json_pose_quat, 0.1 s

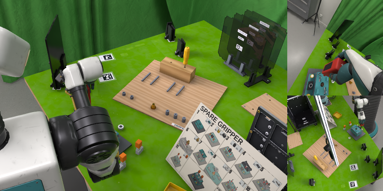R 500 -267 275, -1 0 -100, 100 1 -1, 36, tips 14 22 124, 21 72 126, 4 74 126, -12 62 121, -28 67 109. Base. Camera -435 -99 1088, 69 -31 -66, -39 -92 3
{"arm": {"position": [0.500, -0.267, 0.275], "rotation": [0.005, -0.705, -0.709, 0.002], "gripper": 0.036, "thumb": [0.014, 0.022, 0.124], "index": [0.021, 0.072, 0.126], "middle": [0.004, 0.074, 0.126], "ring": [-0.012, 0.062, 0.121], "little": [-0.028, 0.067, 0.109]}, "base": [0.000, 0.000, 0.000]}

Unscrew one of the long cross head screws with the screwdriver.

{"arm": {"position": [0.501, -0.267, 0.275], "rotation": [0.006, -0.726, -0.687, 0.002], "gripper": 0.021, "thumb": [0.019, 0.061, 0.109], "index": [0.020, 0.048, 0.118], "middle": [0.004, 0.059, 0.121]}}
